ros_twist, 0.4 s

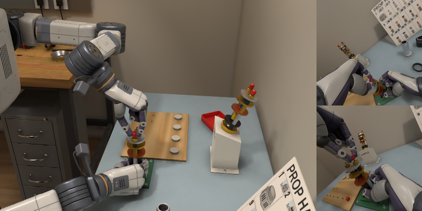R 538 -107 864, 5 93 -36, 99 -1 12, 7, tips 22 32 123, 17 63 125, 6 44 70, -10 41 61, -21 40 56. L 538 -119 977, 7 0 -100, -100 0 -7, 0, tips 16 -36 124, 16 -58 125, 7 -45 63, -10 -43 56, -22 -42 50. Base. Camera 677 -840 1475, -9 86 -50, 99 11 1

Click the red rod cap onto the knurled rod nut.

right_twist: {linear: {x: 0.000, y: 0.000, z: 0.000}, angular: {x: 0.00, y: 0.00, z: 0.00}}
right_gripper: {position: 0.005}
right_thumb: {thumb_x: -0.002, thumb_y: -0.017, thumb_z: 0.005}
right_index: {index_x: -0.002, index_y: 0.017, index_z: 0.005}
right_middle: {middle_x: 0.000, middle_y: 0.000, middle_z: -0.003}
right_ring: {ring_x: -0.002, ring_y: 0.003, ring_z: -0.002}
right_little: {little_x: -0.003, little_y: 0.002, little_z: -0.002}
left_twist: {linear: {x: 0.002, y: 0.000, z: 0.009}, angular: {x: 0.00, y: 0.00, z: 0.00}}
left_gripper: {position: 0.000}
left_thumb: {thumb_x: -0.003, thumb_y: 0.017, thumb_z: 0.007}
left_index: {index_x: -0.003, index_y: -0.014, index_z: 0.003}
left_middle: {middle_x: 0.000, middle_y: 0.000, middle_z: 0.003}
left_ring: {ring_x: 0.000, ring_y: 0.001, ring_z: 0.003}
left_little: {little_x: 0.000, little_y: 0.000, little_z: 0.000}
cmd_vel: {linear: {x: 0.000, y: 0.000}, angular: {z: 0.000}}
